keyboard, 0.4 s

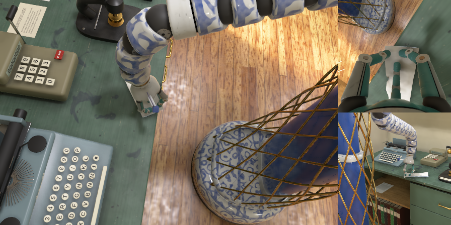R 54 865 429, 31 95 -3, -95 31 9, 25, tips 0 -19 147, 17 9 147, -16 17 145. Camera 1664, 11 90 42, 99 -12 0

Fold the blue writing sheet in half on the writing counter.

> d2 f3 x4 index -1 0 -1 middle 1 -18 1
